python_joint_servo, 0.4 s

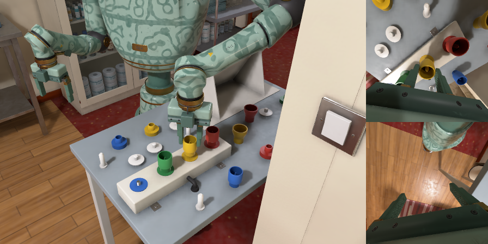R joints 2 -2 3 118 69 -161 67, 332 -250 84, 0 0 -100, 0 100 0, 110. L joints 76 53 -101 100 98 -80 82, 428 288 106, 0 0 -100, -15 99 0, 39. Torso joints 438. Base. Camera 1072 511 675, -75 -28 -60, -35 94 -1
right.servo_j([0.035, -0.037, 0.052, 2.067, 1.201, -2.803, 1.170])
right.gripper.move(0.110)
left.servo_j([1.330, 0.923, -1.771, 1.738, 1.702, -1.398, 1.432])
left.gripper.move(0.039)
torso.move(0.438)
base.move(0.000, 0.000, 0.000)

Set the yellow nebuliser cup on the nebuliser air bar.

right.servo_j([0.036, -0.037, 0.052, 2.065, 1.200, -2.803, 1.170])
left.servo_j([1.314, 0.914, -1.771, 1.721, 1.689, -1.383, 1.423])
left.gripper.move(0.028)
